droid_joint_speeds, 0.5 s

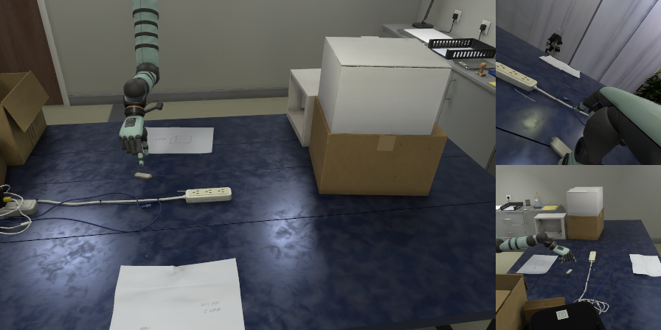R joints 9 27 82 0 -59 9, 673 -90 315, 23 6 -97, 94 -29 20, 57, tips 15 -3 124, 25 94 128, 5 43 74, -11 40 66, -27 37 60. Torso joints 216. Base. Camera 1839 -49 1019, -81 23 -55, 26 97 2

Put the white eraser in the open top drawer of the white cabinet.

[-0.01, 0.03, -0.11, 0.08, -0.05, 0.24, 0.45, 0.000, 0.012, 0.001, -0.001, -0.007, 0.001, 0.000, 0.000, 0.002, 0.000, 0.000, 0.001, -0.001, 0.000, -0.002, 0.000, 0.000, 0.000, 0.000]
